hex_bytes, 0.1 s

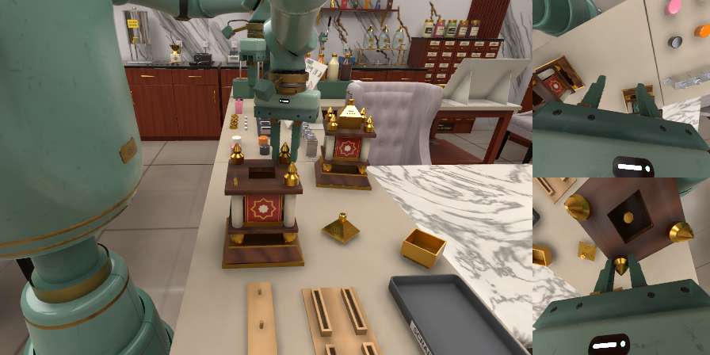R 39 213 531, 0 100 -1, -96 0 28, 25. L -13 135 770, 0 100 0, 52 0 86, 54. Base. Camera 386, 1 44 90, 100 -2 0

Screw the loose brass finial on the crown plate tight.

8028027FC800800800A56800800800800800800834800800800
